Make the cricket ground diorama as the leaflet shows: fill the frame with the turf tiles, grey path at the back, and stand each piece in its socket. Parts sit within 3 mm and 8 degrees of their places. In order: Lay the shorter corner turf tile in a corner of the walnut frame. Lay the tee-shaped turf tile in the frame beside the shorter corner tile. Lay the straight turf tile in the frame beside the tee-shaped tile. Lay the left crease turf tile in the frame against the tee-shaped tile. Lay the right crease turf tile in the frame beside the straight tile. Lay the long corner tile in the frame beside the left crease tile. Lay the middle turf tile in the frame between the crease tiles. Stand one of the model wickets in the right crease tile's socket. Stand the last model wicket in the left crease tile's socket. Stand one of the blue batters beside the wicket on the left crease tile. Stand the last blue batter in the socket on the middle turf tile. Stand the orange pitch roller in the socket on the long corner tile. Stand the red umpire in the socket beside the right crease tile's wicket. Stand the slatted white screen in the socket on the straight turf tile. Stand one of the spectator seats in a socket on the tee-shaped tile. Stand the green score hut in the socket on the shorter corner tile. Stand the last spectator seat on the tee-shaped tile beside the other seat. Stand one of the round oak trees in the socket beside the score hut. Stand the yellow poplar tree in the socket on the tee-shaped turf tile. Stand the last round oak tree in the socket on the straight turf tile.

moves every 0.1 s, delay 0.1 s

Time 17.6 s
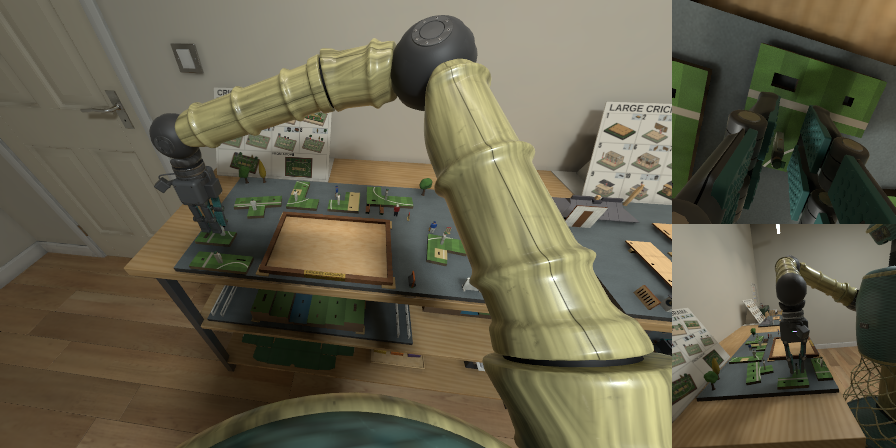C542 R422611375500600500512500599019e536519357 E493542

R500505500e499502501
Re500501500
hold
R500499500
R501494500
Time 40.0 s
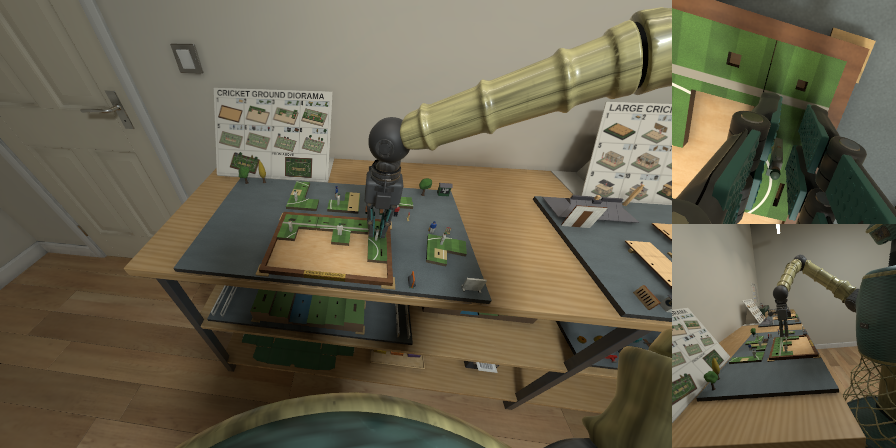C542 R529611373500600499599500487016e623499322 E493542

R500493500
R502487501
R505478500
R510472499500501500503e513495483
R525478498500503500500e524502479
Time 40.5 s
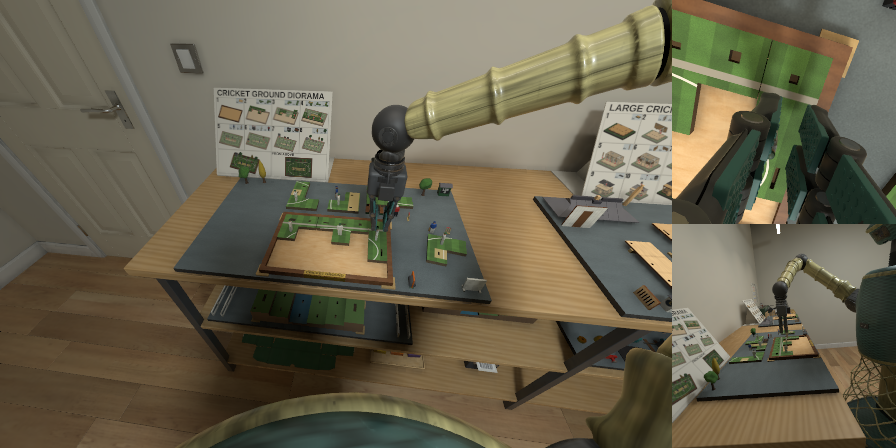C542 R531602373500600500599500487017e626497317 E493542

R541489497500505499500e535509474
R555497495500506500500e544516467
R562499493500507500500e548521462
R560499494500507499500e545523463
R553501496500506499500e537523468
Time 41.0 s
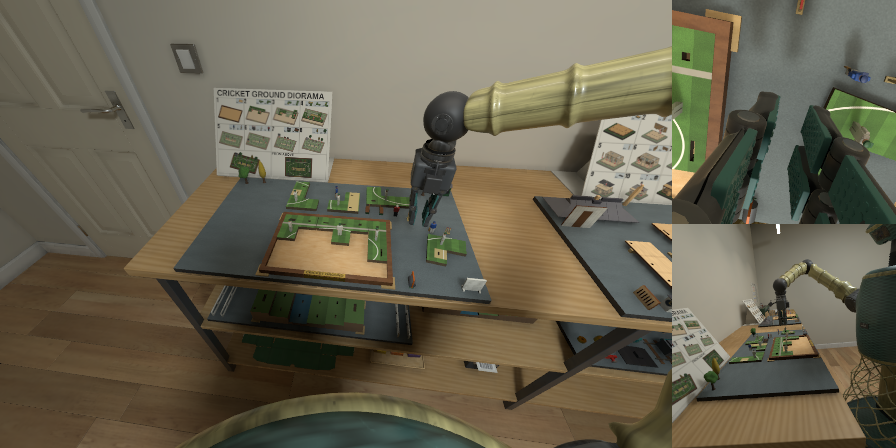C542 R559599371499600500597501476019e649506299 E493542

R540506498500505499500e526520477
R527510498e516514487
R513511499499501498500e508508496
R504509499e501503502
R500506500
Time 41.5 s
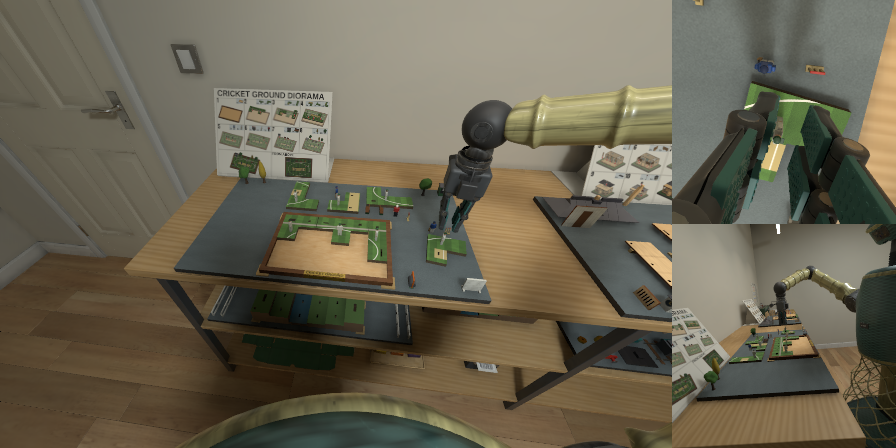C542 R572604370500600499596500471019e658514292 E493542

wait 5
R499499499
hold
R499499500
hold
hold
R499506500
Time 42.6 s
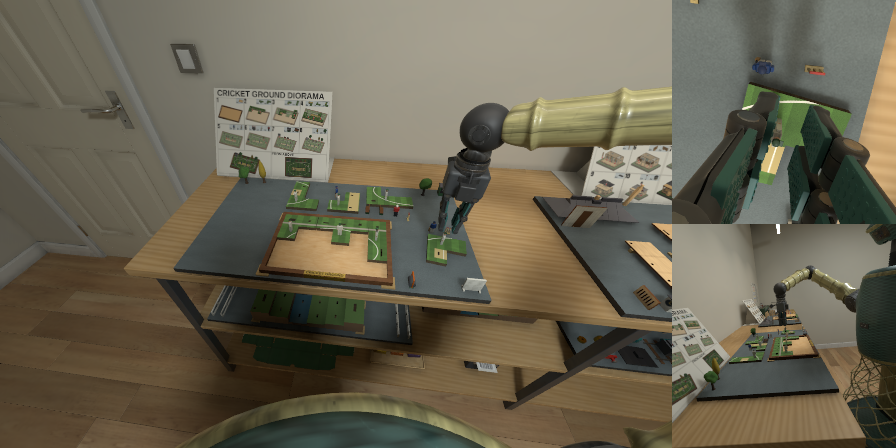C542 R572604370500600499596499471019e658513293 E493542

R499513500
R499517500500501500500
R499516500
R499512500
R499508500501500500481
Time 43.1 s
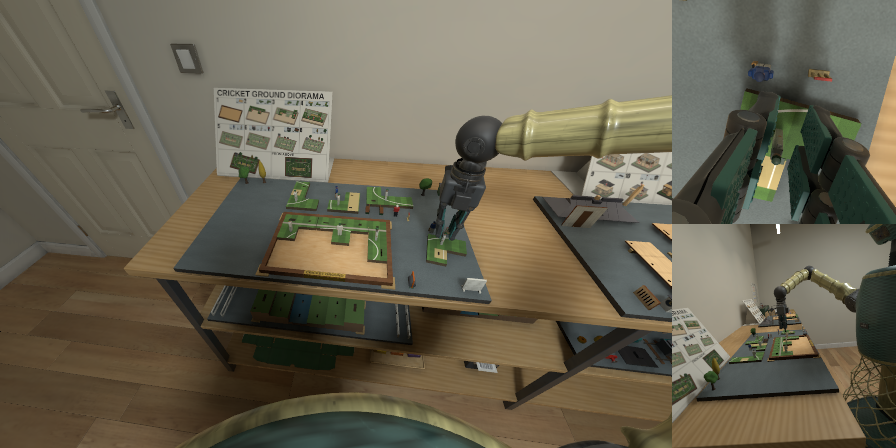C542 R572611370500600499595499470019e657514296 E493542

R499504500
hold
hold
R500499500
R500493500e502502498
R498484501e501499496
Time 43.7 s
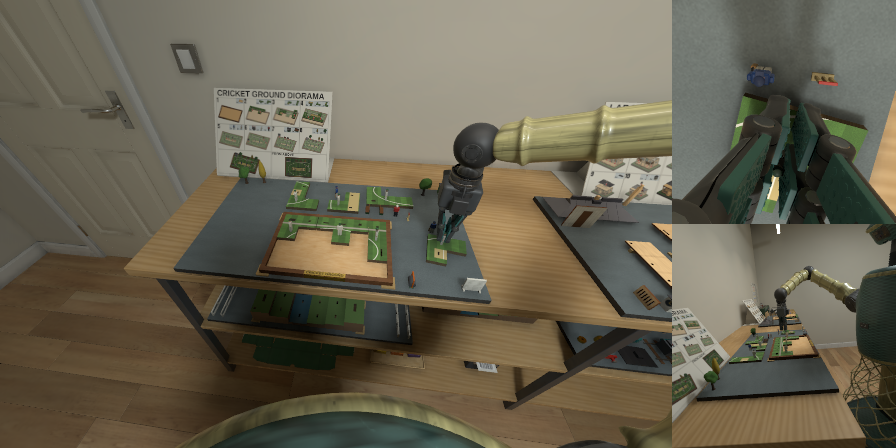C542 R572612370500600500595500470006e657515295 E493542

R492472501500499500500e495490497
R483465501e488482501
R467471502499498499500e475474513
R452481503499497498500e463470525
R441489505500497498500e453469533
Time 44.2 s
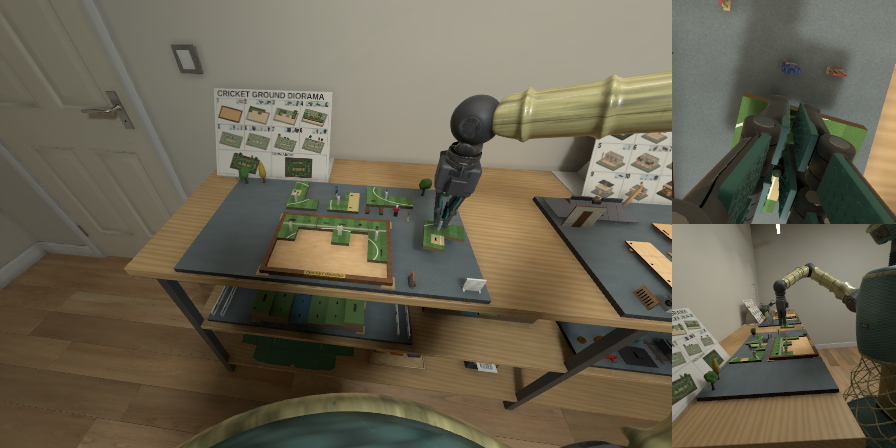C542 R561598371501600500596499472006e647504300 E493542

R436491505500497499500e449471534
R434493503500496500500e446475534
R433494503500496500500e444479533
R434494505500496500500e444483531
R435494505499496499500e443487529
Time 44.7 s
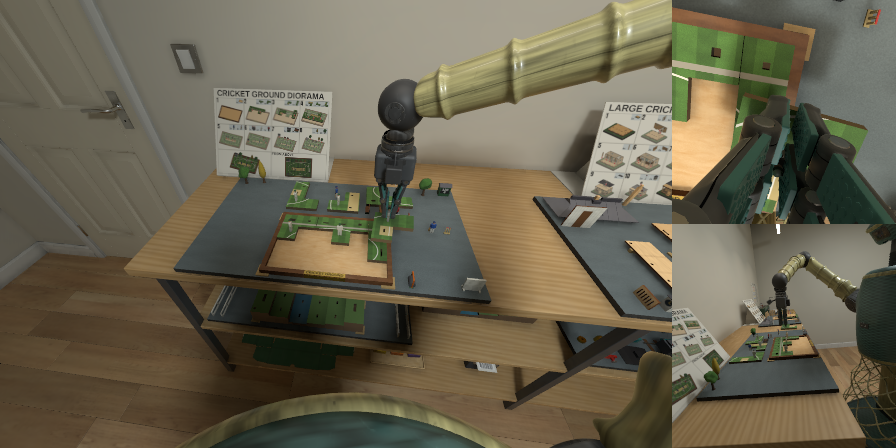C542 R531595373505600499597495478006e623492315 E493542

R435494504499496499500e442489526
R434495503500496499500e442492524
R438499503500497500500e445496522
R446507504500497500500e450501521
R460519504500498500500e461507520
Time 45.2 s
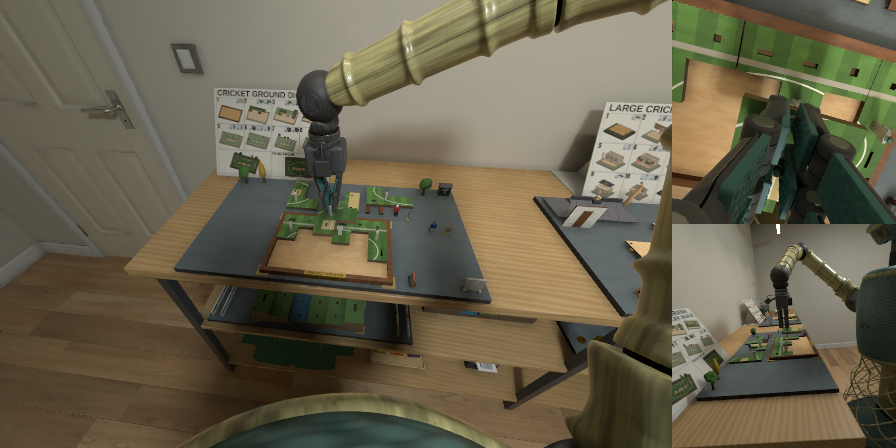C542 R493592375508600499599492486006e586486331 E493542

R474529503500499500500e472511518
R488528502e484510514
R497522501e493508509
R500515500
R500511500
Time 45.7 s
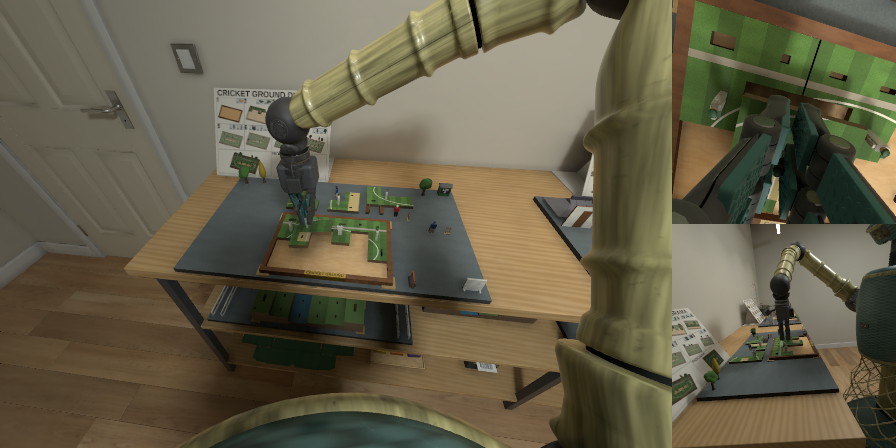C542 R483605376508600498599492487006e577491337 E493542

hold
R500502500
hold
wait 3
R501500500
R501502500
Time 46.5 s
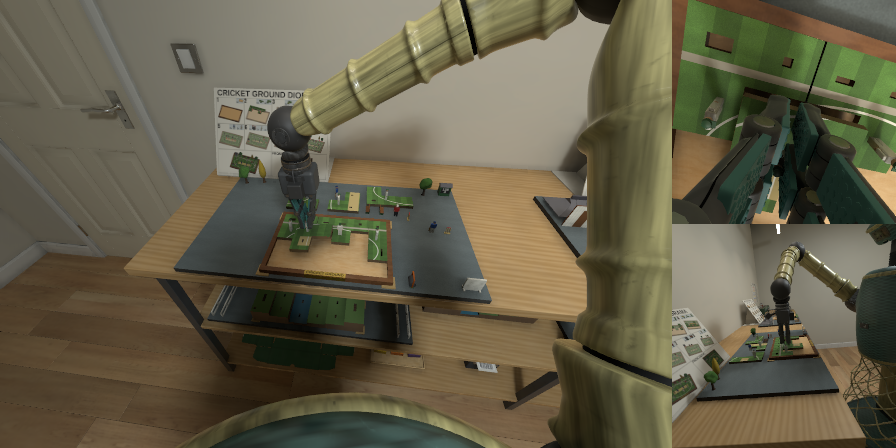C542 R484607377508600499599492487006e576491338 E493542

R500504500
R499505500
R499504500
R498502501
R498502501501499503500
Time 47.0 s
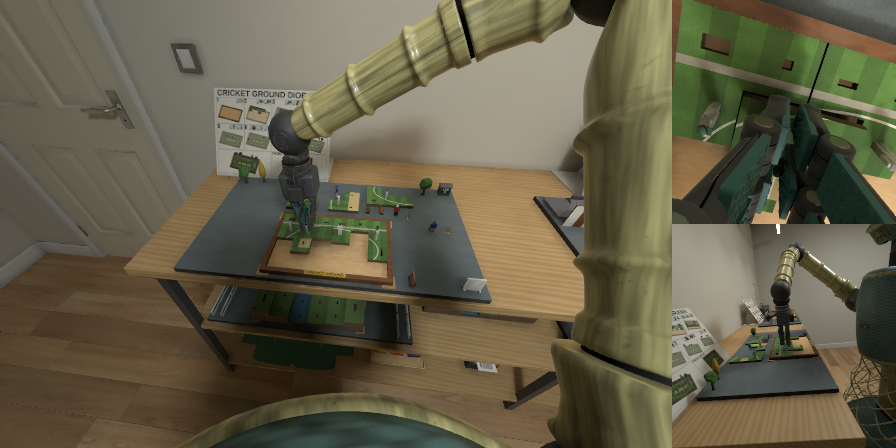C542 R483609377508600498599492487006e575492339 E493542

R500502500501499505500
R502503500501500506500
R503503502500500504500
R502503502500500502500
R501503501e505504503
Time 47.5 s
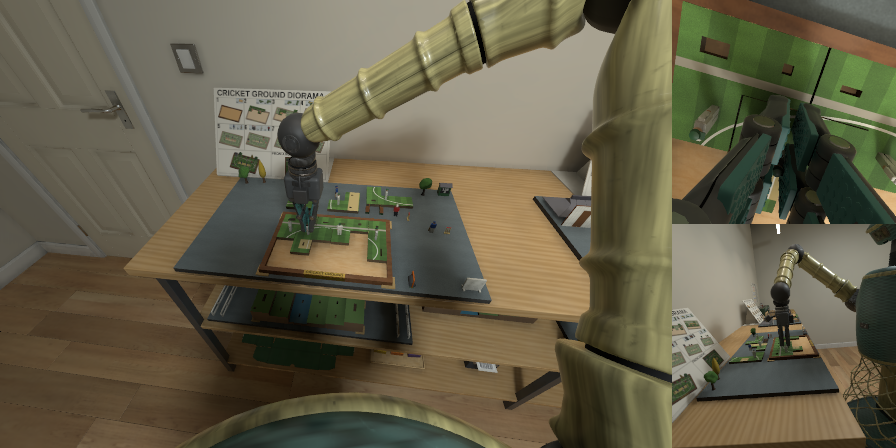C542 R484611377501600499599499488006e581493339 E493542

hold
hold
hold
R500500500500500500500
hold
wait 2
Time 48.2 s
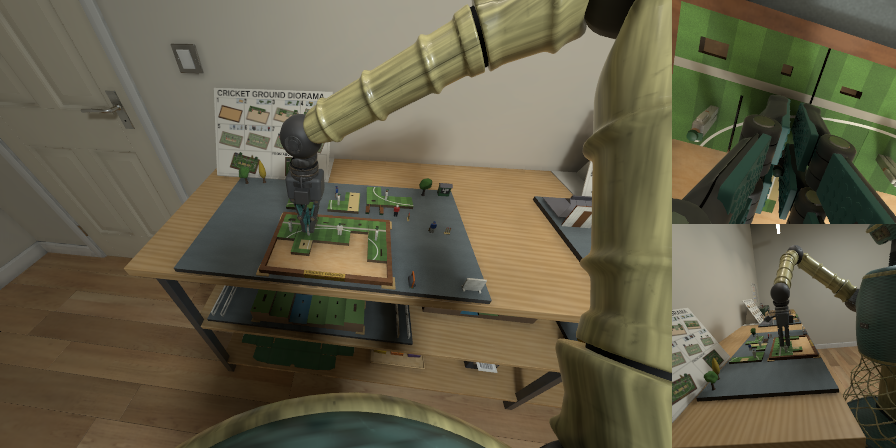C542 R484611377500600500599500488006e582494339 E493542

R500500500500500500514
R500500500500500500510
hold
hold
R499497500
R500492500
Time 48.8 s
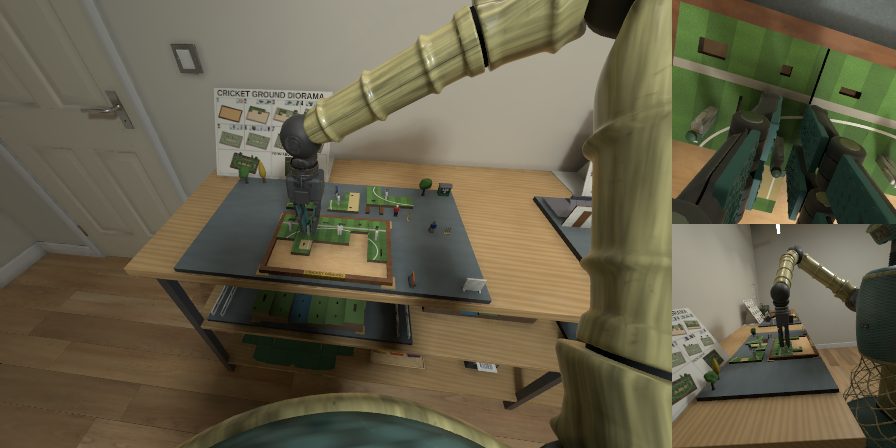C542 R484611377500600500599500488016e582494339 E493542

R500484502
R499474505e505493493
R496472512500500500503e502496496
R491482526e493504505
R486493541e484513515
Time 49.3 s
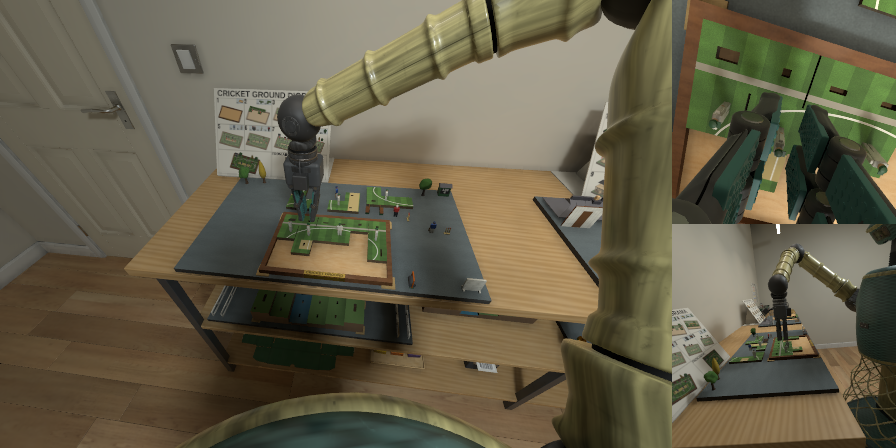C542 R483600382500600500599500488019e582493338 E493542

R482499555e476519522
R481500560e471522523
R481500556e470522521
R484502547e474520517
R488506534e481517514
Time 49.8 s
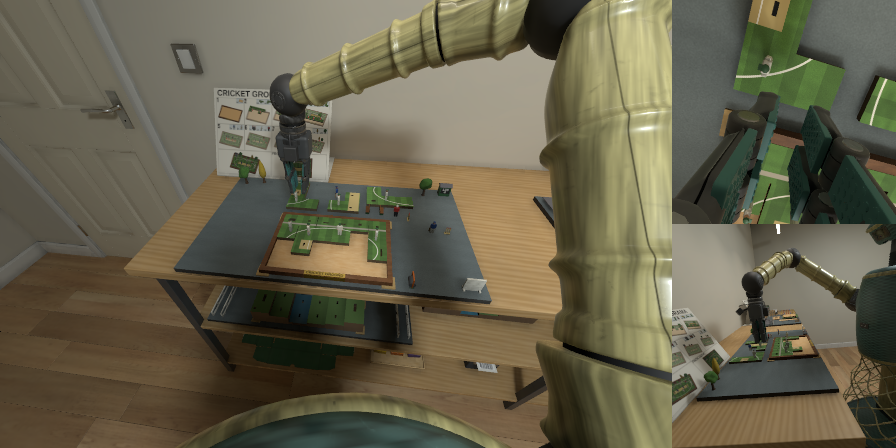C542 R475599407500600499599500488019e571502347 E493542

R493511520
R498511509
R500508502
R500504499
hold
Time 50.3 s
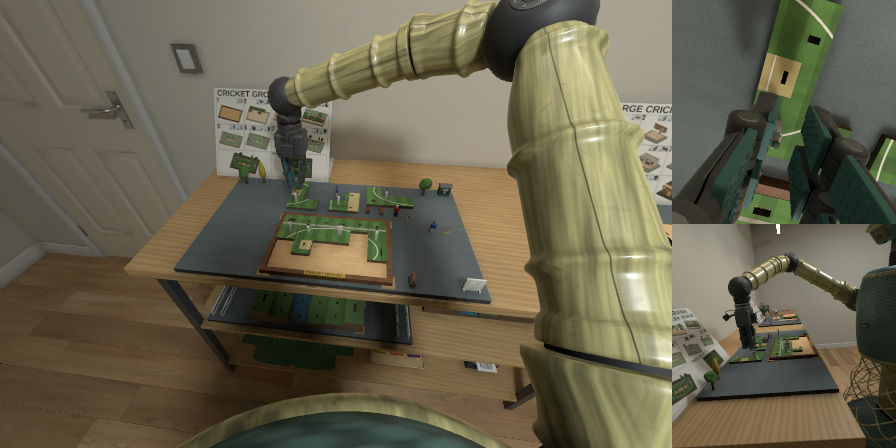C542 R472604418500600499599500488019e565508352 E493542

R500500500
hold
hold
R499506499
R499512498
R499516498
